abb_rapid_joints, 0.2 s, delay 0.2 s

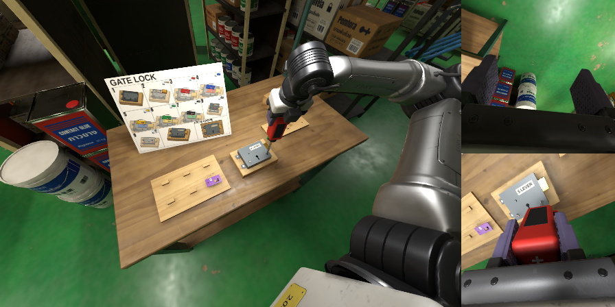R joints 122 78 -104 133 -88 97 85, 380 -369 245, 21 -13 -97, -53 -85 0, 42. L joints 137 5 51 117 35 91 41, 46 519 444, 0 0 -100, 0 100 0, 94. Torso joints 307. Base. Head -39 58. Camera 213 -44 581, 41 -34 -85, -64 -77 0
T_ROB_R: MoveAbsJ [122.4,77.7,-104.2,132.8,-87.6,97.2,85.4], vmax, fine, tool0;
T_ROB_R: g_MoveTo 41.9;
T_ROB_L: MoveAbsJ [136.6,5.3,51.3,116.7,35.3,90.7,40.8], vmax, fine, tool0;
T_ROB_L: g_MoveTo 94.0;
Set_torso [306.6];
Set_base [0.0,0.0,0.0];
Set_head [-39.5,58.1];

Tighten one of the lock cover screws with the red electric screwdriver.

T_ROB_R: MoveAbsJ [121.6,77.9,-104.5,133.3,-88.8,96.5,85.7], vmax, fine, tool0;
T_ROB_R: g_MoveTo 28.1;
T_ROB_L: MoveAbsJ [136.7,5.3,51.2,116.5,35.3,90.7,40.8], vmax, fine, tool0;
